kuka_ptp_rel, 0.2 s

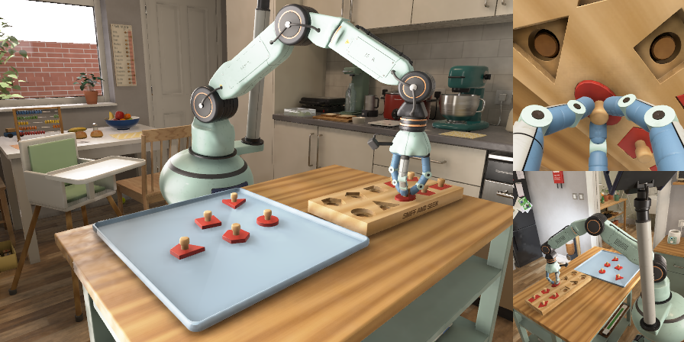R joints -19 41 74 -3 58 -87, 563 195 940, 0 0 -100, -29 96 0, 13, tips 0 -13 146, 12 7 146, -14 8 146. Torso joints 280. Base. Camera 1022 -637 1224, -76 59 -26, 61 79 0

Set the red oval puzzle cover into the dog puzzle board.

PTP_REL {A1 0.04, A2 0.21, A3 0.24, A4 -0.01, A5 -0.46, A6 -0.01}
GRIP(0.1)
